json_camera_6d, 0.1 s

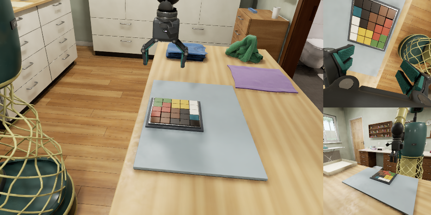R 9 -149 837, -5 85 53, -100 -8 3, 112. Camera 1292, 5 -85 -53
{"arm": {"position": [0.009, -0.149, 0.837], "rotation": [-0.069, 0.524, -0.849, -0.996, -0.077, 0.034], "gripper": 0.112}}

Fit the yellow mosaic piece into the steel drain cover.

{"done": true}
